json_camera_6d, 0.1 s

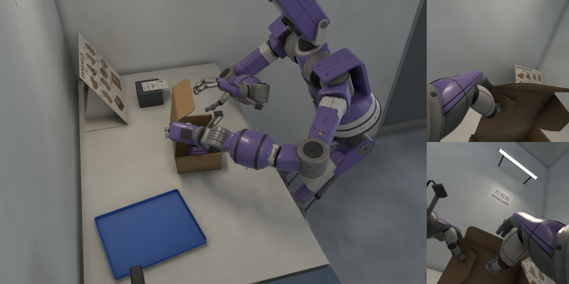R -37 -151 1444, -86 50 8, -46 -70 -55, 67, tips 15 6 124, 21 88 125, 4 88 125, -13 89 122. L -131 -52 1423, -26 -9 96, 96 11 26, 1, tips 17 -36 124, 22 -53 125, 5 -52 122, -12 -51 119. Base. Camera 1063, 0 -77 -64
{"right": {"position": [-0.037, -0.151, 1.444], "rotation": [0.224, 0.510, -0.830, -0.457, -0.697, -0.552], "gripper": 0.067, "thumb": [0.015, 0.006, 0.124], "index": [0.021, 0.088, 0.125], "middle": [0.004, 0.088, 0.125], "ring": [-0.013, 0.089, 0.122]}, "left": {"position": [-0.131, -0.052, 1.423], "rotation": [0.127, -0.990, -0.059, 0.958, 0.107, 0.265], "gripper": 0.001, "thumb": [0.017, -0.036, 0.124], "index": [0.022, -0.053, 0.125], "middle": [0.005, -0.052, 0.122], "ring": [-0.012, -0.051, 0.119]}, "base": [0.000, 0.000, 0.000]}

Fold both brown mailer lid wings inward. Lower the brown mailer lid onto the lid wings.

{"right": {"position": [-0.047, -0.156, 1.439], "rotation": [0.205, 0.460, -0.864, -0.595, -0.642, -0.483], "gripper": 0.067, "thumb": [0.015, 0.005, 0.124], "index": [0.021, 0.088, 0.125], "middle": [0.004, 0.089, 0.125], "ring": [-0.012, 0.089, 0.122]}, "left": {"position": [-0.131, -0.051, 1.423], "rotation": [0.124, -0.991, -0.058, 0.958, 0.104, 0.265], "gripper": 0.000, "thumb": [0.022, -0.074, 0.103], "index": [0.020, -0.034, 0.116], "middle": [0.005, -0.038, 0.113], "ring": [-0.012, -0.047, 0.117]}, "base": [0.000, 0.000, 0.000]}
